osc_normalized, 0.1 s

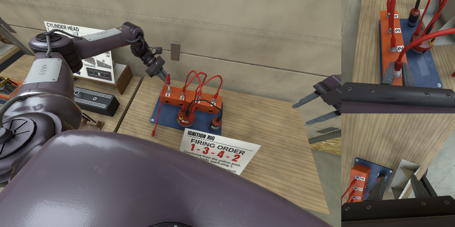R 467 -319 1161, -8 12 -99, -82 -57 0, 54. L 564 230 1009, -4 -70 -71, -100 6 0, 16. Base. Camera 117 25 1516, 44 18 -88, 38 -93 0

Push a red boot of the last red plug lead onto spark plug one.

[0.000, 0.000, 0.000, 0.000, 0.000, 0.000, 0.01, 0.002, 0.000, -0.024, 0.000, 0.000, 0.000, 1.00, 0.000, 0.000, 0.000]
